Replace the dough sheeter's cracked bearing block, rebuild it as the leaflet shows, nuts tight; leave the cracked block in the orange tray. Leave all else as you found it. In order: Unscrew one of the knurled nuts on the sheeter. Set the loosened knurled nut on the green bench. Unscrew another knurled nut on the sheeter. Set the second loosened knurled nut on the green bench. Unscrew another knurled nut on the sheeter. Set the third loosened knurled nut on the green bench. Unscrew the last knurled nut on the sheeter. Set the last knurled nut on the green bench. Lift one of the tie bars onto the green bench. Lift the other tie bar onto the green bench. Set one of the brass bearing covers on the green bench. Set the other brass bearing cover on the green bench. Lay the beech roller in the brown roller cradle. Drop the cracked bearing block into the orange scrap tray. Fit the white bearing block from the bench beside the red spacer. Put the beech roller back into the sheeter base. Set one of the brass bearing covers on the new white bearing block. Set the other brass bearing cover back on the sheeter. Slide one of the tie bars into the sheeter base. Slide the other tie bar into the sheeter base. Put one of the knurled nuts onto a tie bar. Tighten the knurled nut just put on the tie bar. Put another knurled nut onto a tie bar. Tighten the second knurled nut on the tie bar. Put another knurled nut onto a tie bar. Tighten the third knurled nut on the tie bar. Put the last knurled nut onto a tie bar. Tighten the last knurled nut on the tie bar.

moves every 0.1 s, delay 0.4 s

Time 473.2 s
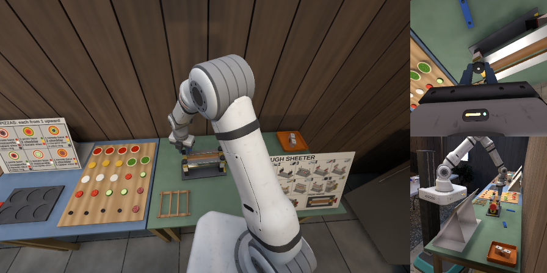C550 R471671362500600500591500459027e505543310

R500500500500563500500
R500500500500563500500
R500500500500563500500
R500500499500563500500
R500500499500563500500
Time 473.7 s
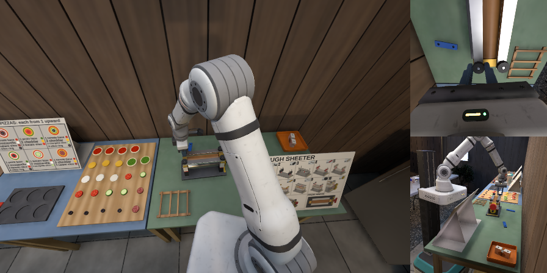C550 R471671363500600500495500400027e505543310

R500500499500563500500
R500500499500563500500
R500500499500563500500
R500500499500563500500
R500500499500563500500
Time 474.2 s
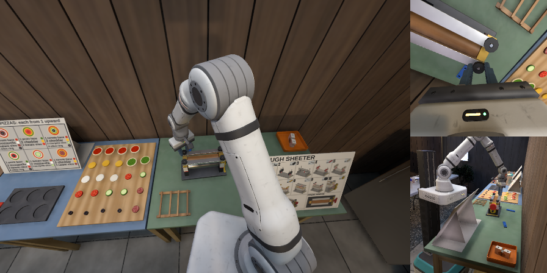C550 R471671362500600500409500458027e505543310

R500500499500563501500
R500500499500563501500
R500500500500560501500
R500500500500540500500
R500500500500517500500
